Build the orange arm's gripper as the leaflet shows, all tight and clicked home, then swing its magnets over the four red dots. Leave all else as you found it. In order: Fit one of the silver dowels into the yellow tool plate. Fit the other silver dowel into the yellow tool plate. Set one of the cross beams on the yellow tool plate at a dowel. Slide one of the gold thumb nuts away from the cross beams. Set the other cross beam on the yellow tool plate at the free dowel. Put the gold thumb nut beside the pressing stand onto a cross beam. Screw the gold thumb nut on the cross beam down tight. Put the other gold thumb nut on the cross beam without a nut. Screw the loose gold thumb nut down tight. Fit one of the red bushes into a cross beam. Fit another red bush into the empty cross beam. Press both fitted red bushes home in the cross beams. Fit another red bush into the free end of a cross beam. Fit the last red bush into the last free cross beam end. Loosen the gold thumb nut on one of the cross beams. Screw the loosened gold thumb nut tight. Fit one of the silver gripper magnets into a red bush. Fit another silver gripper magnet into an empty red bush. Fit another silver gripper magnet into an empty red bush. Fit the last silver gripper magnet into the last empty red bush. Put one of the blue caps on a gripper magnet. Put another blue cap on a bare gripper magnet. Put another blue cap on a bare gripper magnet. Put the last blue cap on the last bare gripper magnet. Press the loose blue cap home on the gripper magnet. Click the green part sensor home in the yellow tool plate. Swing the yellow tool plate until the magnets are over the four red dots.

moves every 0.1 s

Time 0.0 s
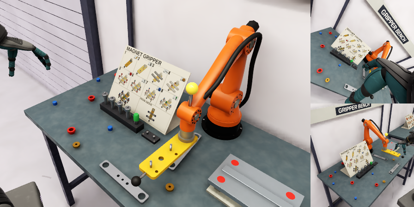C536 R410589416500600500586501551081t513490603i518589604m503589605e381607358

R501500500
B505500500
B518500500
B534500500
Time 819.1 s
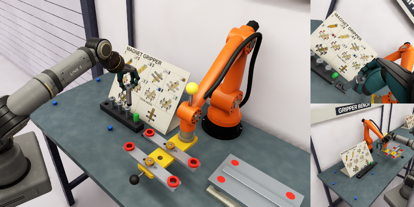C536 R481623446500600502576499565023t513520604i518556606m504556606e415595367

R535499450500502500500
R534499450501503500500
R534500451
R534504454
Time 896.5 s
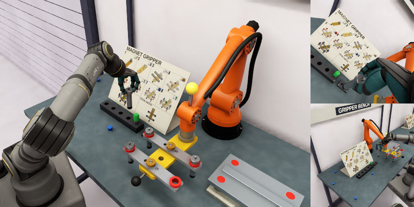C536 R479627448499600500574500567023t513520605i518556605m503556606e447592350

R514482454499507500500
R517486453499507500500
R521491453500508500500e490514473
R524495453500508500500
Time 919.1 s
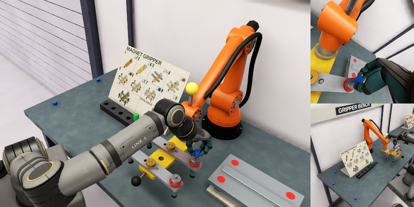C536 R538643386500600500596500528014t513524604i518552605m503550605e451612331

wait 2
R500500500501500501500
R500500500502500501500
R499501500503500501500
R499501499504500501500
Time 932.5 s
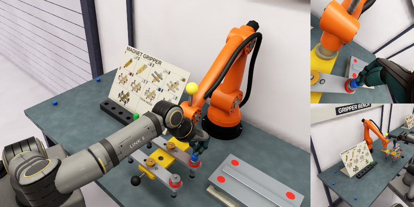C536 R537644386501600501596499528000t512547600i517536601m504533600e450610331

Ri499489494
hold
hold
R499512499
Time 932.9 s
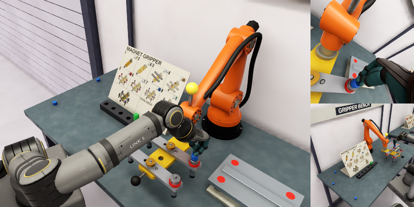C536 R537644386501600501596499528000t512547600i517536601m504533600e450610331

R499511499
R499509499
R499507499
R499505499
R499502499
R499500499
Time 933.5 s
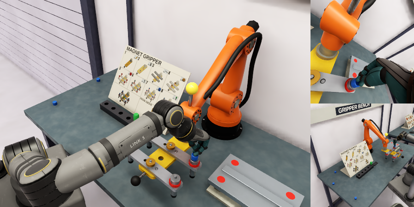C536 R537643386500600500596500528000t512547600i517536602m504533600e449610332

R500498499
R500496499
R500495500
R500495500
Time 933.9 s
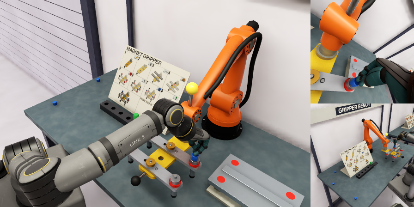C536 R537642386499600500596501528000t512547600i517536602m504533600e449609332

hold
hold
hold
hold
Rt504515490i499491495m499500500
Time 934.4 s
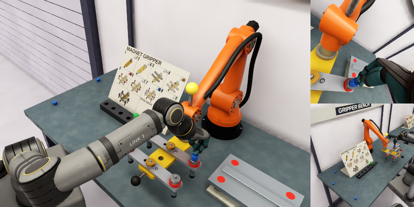C536 R537642386499600500596501528000t512547600i517536602m504533600e449609332

Rt502498499i500505501m500510503
Rt502477504i501518503m499521505
Rt502472505i501521503m499527505
Rt502471507
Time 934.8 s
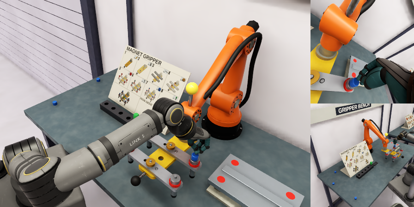C536 R537642386499600500596501528000t511547596i518539599m504537596e449609332

Rt501469508i500522506
Ri500523506m499522508
Rm499522509
hold
Ri501523507
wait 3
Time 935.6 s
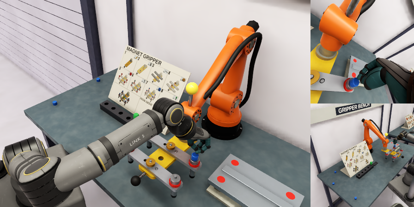C536 R537642386499600500596501528000t512546597i518545601m504540595e449609332

Rt501470508
Ri499505500m500510503
hold
hold
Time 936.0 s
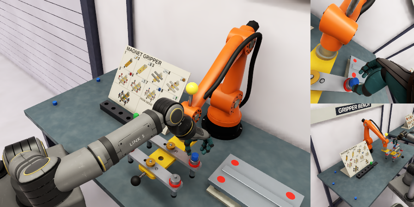C536 R537642386499600500596501528033t513517605i518562605m503562605e449609332

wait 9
R500501501
R500502501
R500504502
R500506501
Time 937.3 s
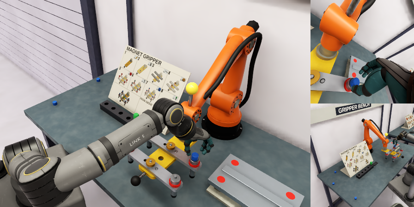C536 R537642386500600500596501528034t513516605i518563605m503563605e449609332

R500507501
R500508500
R500507500
R501506500
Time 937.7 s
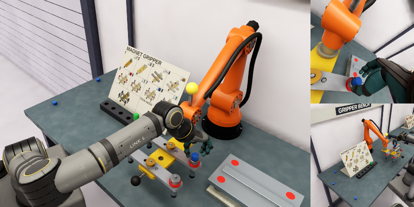C536 R537645386499600500596501528034t513516605i518563605m503563605e449610331

R501504501
R500503501
hold
hold
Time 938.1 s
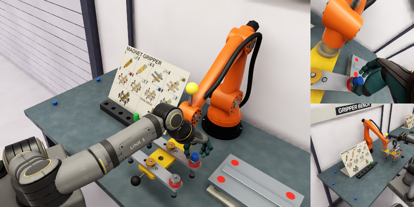C536 R537646386499600500596501528034t513516605i518563605m503563605e449610331

hold
hold
Rt500507500i500495500m500495500
hold
Rt500507500i500495500m500495500
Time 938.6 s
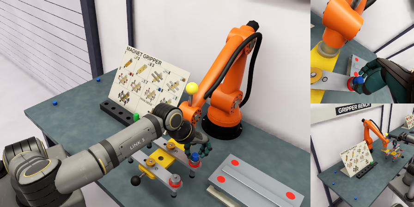C536 R537646386499600500596501528025t513521605i517559605m503559605e449610331

Rt500506500i500495500m500495500
Rt500500499i500495500m500495500
Ri500495500m500495500
Ri500495500m500495500
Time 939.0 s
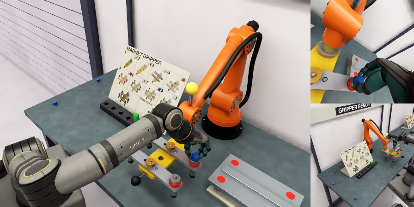C536 R537646386500600500596501528019t513522604i517554605m503554606e449610331

Rt500499500i500495500
Rt500503500i500498499m500499499
Rt500508499i500497499m500499499
Rt501511498i500496498m500498499
